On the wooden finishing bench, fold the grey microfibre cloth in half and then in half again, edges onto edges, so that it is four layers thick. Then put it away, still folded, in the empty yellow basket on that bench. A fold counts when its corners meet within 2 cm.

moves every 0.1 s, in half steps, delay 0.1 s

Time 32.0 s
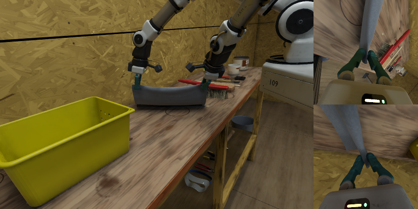C522 R470557438477597504485500401005e543462413 L539557428483585550513452587005e573462347

R494556424 L493558433486496502500
R494556424500498500500 L493556430486498502500
R492554426 L493554427484498503500
R494552424 L494552424484500503500
R495546423 L494548424486500502500
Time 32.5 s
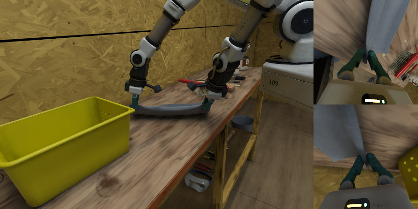C522 R468572419477597503487500401005e536468405 L537572410481590538512463592005e571464347

R496536433 L494538434487500500500
R496524449 L496526449488500502500
R500512472 L498514470
R502502490
hold
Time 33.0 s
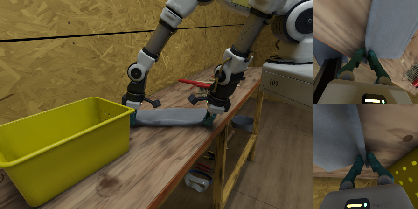C522 R467578408477597503487500401005e533471399 L536578399480593532513470595005e570465347

hold
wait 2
R502498499500498500539 L503498497500500500539
hold
R502496499
L502498499
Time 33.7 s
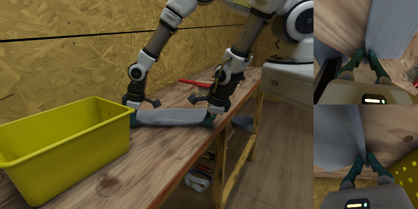C522 R466578409477597503488500401005e533471399 L536578399480593532513471595006e570465347

hold
hold
R505488496 L500488494
R506466492500494500500 L497466490500506503500
R513452497502482499500 L489452491498518504500
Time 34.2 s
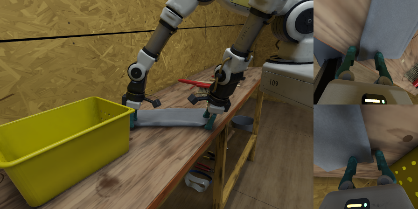C522 R467577408477597503488500401044e534469399 L535577399480593532513471595044e570462345

R526456509505462496500 L479456497498536507500
R538470523505448493500 L470470505496550511500
R541480530506444492500 L465480508496556511500
R543484532506444492500 L467484510496556511500
R543484529506442492500 L467482510498556513500
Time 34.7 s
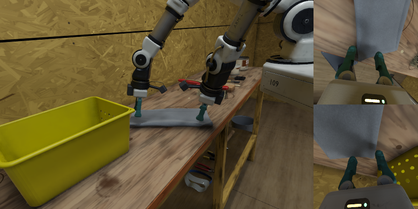C522 R474568413481598499526504404044e541461407 L529568400485592535549476584044e560462335

R543484529505442490500 L467484510498556513500
R546486532505442490500 L465486508498556513500
R550492534506444492500 L461492507496556511500
R554502536506444492500 L455500509496556511500
R557508536506444492500 L452508509498556513500
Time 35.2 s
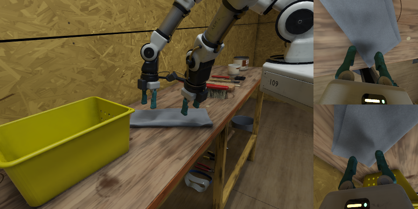C522 R486566421489599497570506429044e547458416 L519566402494593537586486549044e549471327

R559514539506442492500 L450514509498556513500
R560514541506444492500 L450514509498556513500
R561516538505444490500 L451514507498554513500
R554512533505452493500 L458512506498548513500
R542510525503462495500 L467510504498538510500
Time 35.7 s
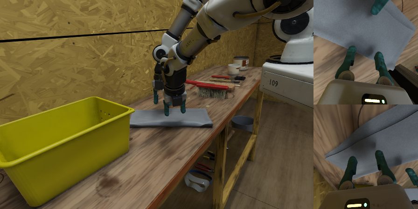C522 R500570432498600498596502473044e553458424 L505569405503594535600496502044e544489328

R529504515503476497500 L480506501498524507500
R514500507502488499500
hold
hold
L502498499
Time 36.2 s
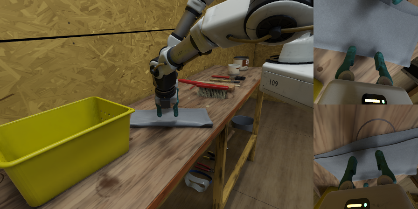C522 R505571435499600500599501488044e555458426 L501571405504594534599500488044e544493330

hold
hold
R503498497
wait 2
L505496496
R502498499
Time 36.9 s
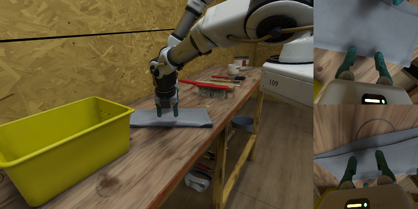C522 R505571435499600500599501488044e555458425 L501571406504594534599500488044e544493330

hold
hold
R496504495 L498504501506500500500
R485516489502500499500 L488518505514500498500
R481528487 L482532507519500497500
R487536490 L485540504514500498500
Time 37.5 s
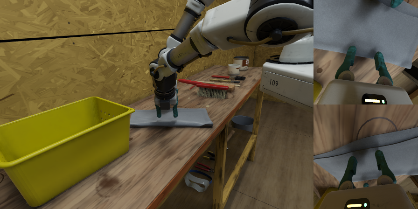C522 R503573434500600500599500488044e551461425 L500573406505592539599500488044e544498329

R495532497 L494536502
R500518500 L503522500
R503506500 L506508500501500502500
R503504500 L504506499
hold
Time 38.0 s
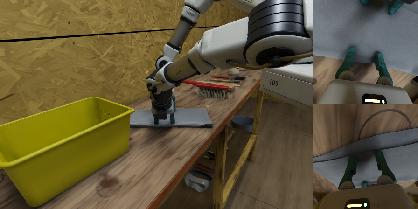C522 R501579433500600500599500488044e549465426 L498579407505590544599500488044e544503330

hold
R503504500
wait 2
R502502499500500500460 L504504499500500500460
R503502497500500500490 L504504502500500500490
R503504497500500500490 L504506502500500500490
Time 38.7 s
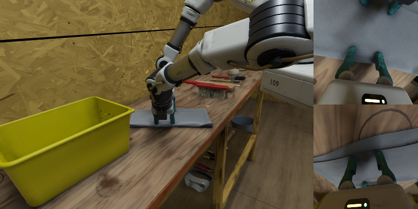C522 R501579433500600500599500488044e549465426 L498579407505590544599500488044e544504330

R502504499500500500490 L506504500500500500490
L503504497500500500490
R503502497500500500490 L503504497500500500492
R503502497500500500490 L503506497499500498490
R502504499500500500490 L503504497497500500490
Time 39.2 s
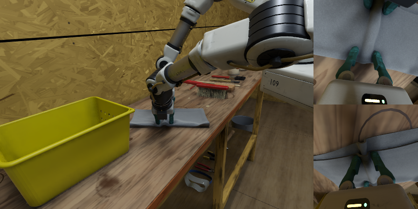C522 R501579433500600500599500488024e549465426 L498579407505589544599500488018e544504330

R502504499500500500490 L504504499498500501491
R504502499500500500492 L504504499500500500495
R504502499500500500492 L503504497500500500490
R502502499500500500495 L503504497500502500490
R502502499500500500495 L503504497500502500492
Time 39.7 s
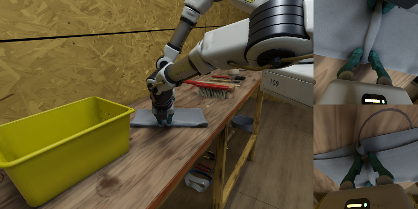C522 R501579433500600500599500488008e548465426 L498579408505589544599500488007e544504330

hold
L503504497497500500494
L503504497497500500494
hold
L503504497500500500500
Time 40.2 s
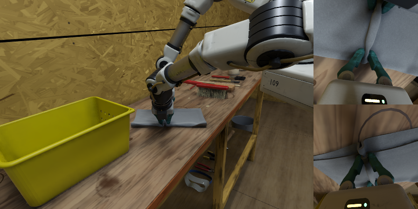C522 R501579433500600500599500488008e548465426 L498579408505590544599500488007e545504331

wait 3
L505504496e503494513
Le509484516
Le511484519
Le515486524
Le515492527
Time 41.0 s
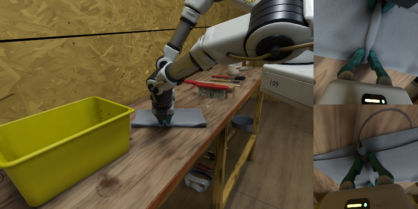C522 R501579433500600500599500488008e549465426 L498579408505590544599500488007e546500334

R500498500 L502498499500500503500
R493480504501498507500e498504501 L494482502500500513500e508468512
R482460507503498513500e520478499 L484462506502500524500e509444508
R477440509503500519500e530466498 L475440508504500536500
R473428512502500521500 L474426509505500543500
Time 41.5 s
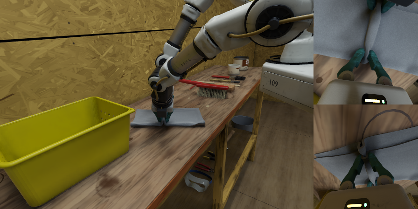C522 R498574434494600501599506489008e552460425 L495575409494589545599512488007e549489337

R469424513501500523500 L471424512505500546500
R462424517502500521500 L463424515503500544500
R454426520502500521500 L453426519504500541500
R447430521503500519500 L447428521505500537500
R443430522503500519500 L446430522505500537500
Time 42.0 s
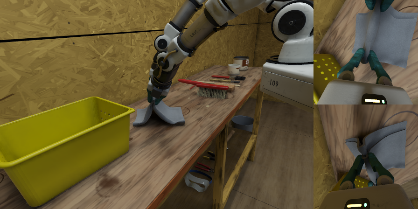C522 R488555439476597503596524489007e559453424 L485556413463579548587548489007e554477339

R444432524503500519500 L446432522504498536500
R448436525502500521500 L448434523505498537500
R460452521502500524500 L460450521506500535500
R496498511502500524500 L496496511504500523500
R534540500502500524500 L533540499
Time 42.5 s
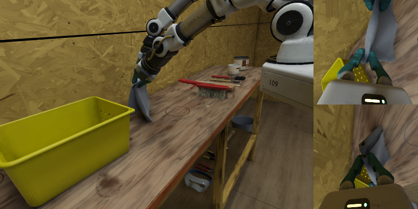C522 R475541445459591505590541490007e562452426 L472541419441562551569572492006e558479344

R559560492504500523500 L559560492
R568558490502500521500 L566558489499500498500
R570552490502500521500 L568556487
R570552490503500519500 L569554489499498498500
R572550489501500517500 L572550489500498497500
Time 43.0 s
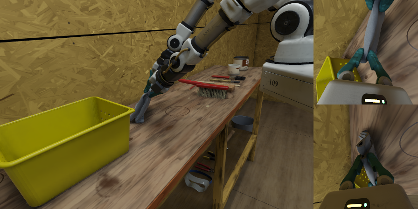C522 R490556443443582507581558491007e568452429 L487556418441562551569572492006e566476350

R575544489501500517500 L575544489
R579540488503500516500 L576542488499500498500
R579538488502500514500 L579540488499500498500
R579536488502500512500e529530541 L579538488499500498500
R578536489501500507500 L576536488
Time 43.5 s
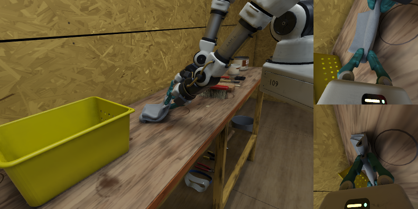C522 R509567441432573508573568492007e573457437 L506567415442563551570571492006e577475357

R565528490501500504500 L566530491
R546520493500500503500 L546520493e522504510
R525510495 L525510495
hold
hold
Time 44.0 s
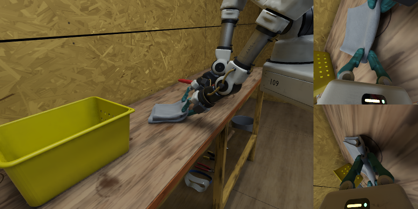C522 R521573439430571508570571492007e577460441 L518573414442563551570571492006e583475359

hold
hold
hold
R502498499500500500540 L503498497500500500540
R502498499500500500540 L503498497500500500540
R502498499500500500540 L502498499500500500540
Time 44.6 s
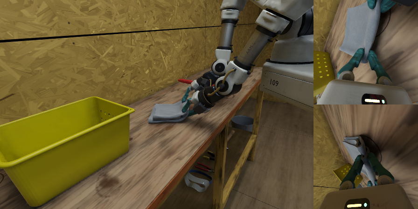C522 R521573439430571508571570492007e577460441 L519573414442564551570571492006e583475359

R502498499500500500540 L500498497500500500540
R502498499501500502528 L500498497500500500540
L502498499500500500530
hold
hold
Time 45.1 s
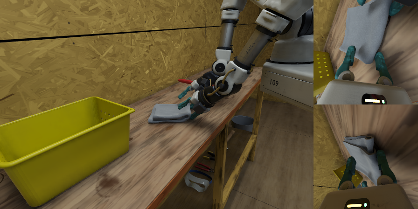C522 R521573440430571508570571492050e577460441 L519573414442564551570571492047e583475359

R503494497 L503494495
R515478496499500498500 L514478486
R520464493499500496500 L521460472500500497500
R512462492501500489500 L519444445496500493500
R496468493503502482500 L511438417494500487500
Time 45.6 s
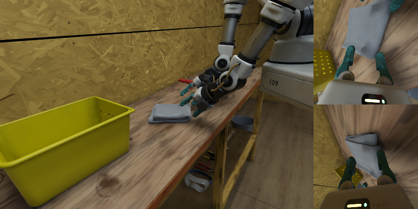C522 R524568439433573508573568492050e579453436 L522566408443566550572569491050e584466355

R481478493505504475500 L503438401492498481500
R471486493505506472500 L493438393489498478500
R466490494504506471500 L491438390488498476500
R471490493504504471500 L492442391488500479500
R474490494504504473500 L497448400489500481500
